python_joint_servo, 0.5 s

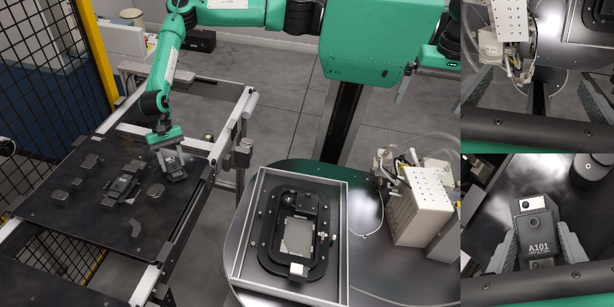R joints 97 77 -120 89 -68 46 -46, 584 -528 932, 31 31 -90, 71 -71 -1, 51. L joints 112 35 -84 107 113 -101 75, 501 115 1265, 0 0 -100, 0 -100 0, 110. Torso joints 705. Camera 1196 -117 1681, -67 -23 -70, -32 95 -1
right.servo_j([1.688, 1.344, -2.093, 1.546, -1.178, 0.809, -0.795])
right.gripper.move(0.051)
left.servo_j([1.950, 0.605, -1.473, 1.862, 1.964, -1.769, 1.311])
left.gripper.move(0.110)
torso.move(0.705)

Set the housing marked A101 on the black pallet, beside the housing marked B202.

right.servo_j([1.723, 1.338, -2.142, 1.549, -1.172, 0.793, -0.797])
right.gripper.move(0.041)
left.servo_j([1.949, 0.605, -1.469, 1.862, 1.964, -1.772, 1.313])
